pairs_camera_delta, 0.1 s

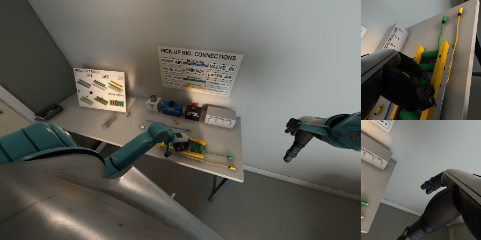R 336 72 370, 0 68 73, 57 -60 56, 96, tips 15 -12 123, 21 106 124, 4 106 125. L 7 154 666, 1 68 73, -86 38 -34, 34, tips 15 -22 125, 24 -71 125, 6 -71 125. Base. Head 35 47. Camera 667, 0 -68 -73

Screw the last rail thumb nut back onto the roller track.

R: position x=+0 y=+0 z=+0 | L: position x=-2 y=+2 z=+1 rotation rx=+0.0 ry=-5.5 rz=-4.4 grip=+1 thumb thumb_x=+0 thumb_y=+1 thumb_z=+0 index index_x=+0 index_y=-1 index_z=+0 | base forward=+0 left=+0 turn_left=+0.0
